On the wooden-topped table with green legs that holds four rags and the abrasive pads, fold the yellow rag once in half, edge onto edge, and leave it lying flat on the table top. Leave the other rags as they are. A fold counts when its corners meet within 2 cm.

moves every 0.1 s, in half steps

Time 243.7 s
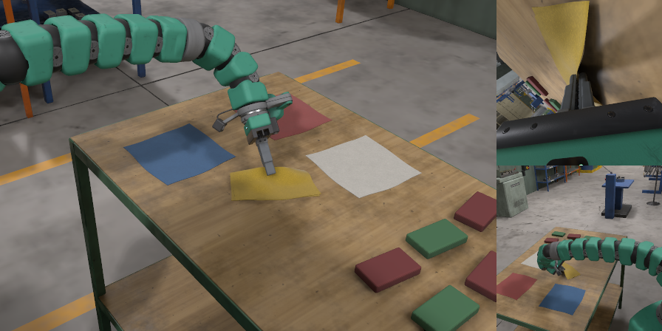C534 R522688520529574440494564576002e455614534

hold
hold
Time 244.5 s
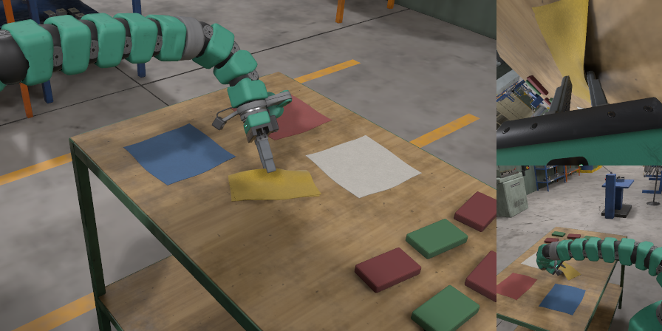C534 R522687522529574440494564576027e454613535

R494480523503500500504
R493466535510500500500
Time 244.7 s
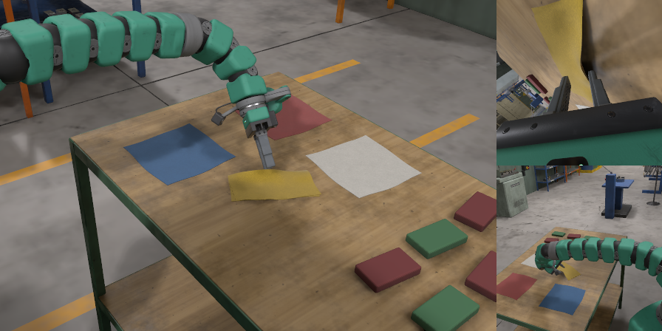C534 R521685525529575441493563577031e454613536

R492450537519500502540
R491434531529500502500
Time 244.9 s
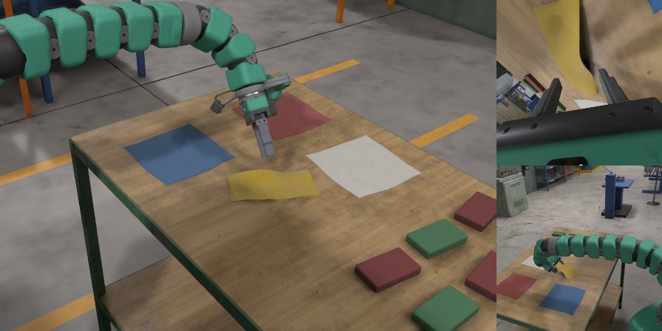C534 R520680529529580447493557582070e453607535

R493424522533500503540
R497414510538502504540e499408440
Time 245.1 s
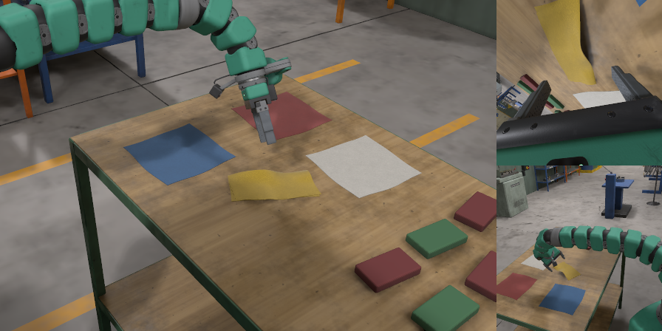C534 R520671531529586458493546589110e452597531

R497420508538502504500e495418435
R497430498535502504500e497430436
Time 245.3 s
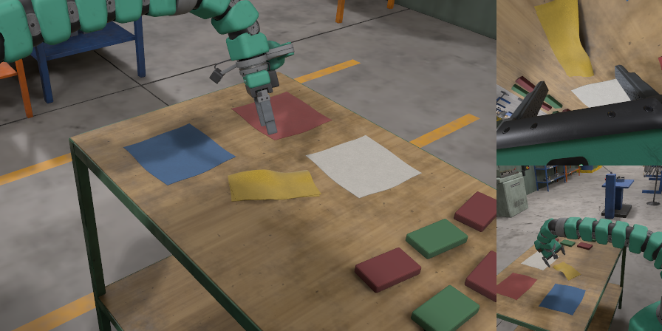C534 R520663532528591470493533594110e451588524

R497446500529500505500e498446448
R498470499518500504500
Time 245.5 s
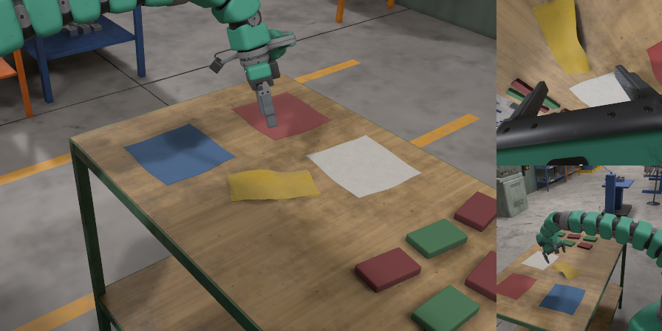C534 R520658532527594479492524597110e451582519

R500488497509500502500
hold
